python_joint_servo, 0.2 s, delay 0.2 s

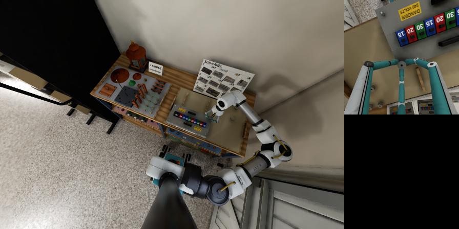R joints 91 48 -85 102 -92 93 -165, 510 -167 93, 0 0 -100, 79 61 0, 21, tips 0 -16 198, 15 9 199, -14 9 199. Torso joints 309. Base. Camera 89 12 989, 35 14 -93, 36 -93 -1
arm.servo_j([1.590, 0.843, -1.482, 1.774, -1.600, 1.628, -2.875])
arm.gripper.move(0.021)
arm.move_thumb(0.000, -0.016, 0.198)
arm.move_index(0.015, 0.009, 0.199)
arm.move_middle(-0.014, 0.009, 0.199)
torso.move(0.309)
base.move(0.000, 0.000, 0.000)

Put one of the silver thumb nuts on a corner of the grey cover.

arm.servo_j([1.597, 0.841, -1.489, 1.772, -1.594, 1.627, -1.967])
arm.gripper.move(0.006)
arm.move_thumb(0.000, -0.002, 0.194)
arm.move_index(-0.006, -0.002, 0.191)
arm.move_middle(0.004, -0.003, 0.191)
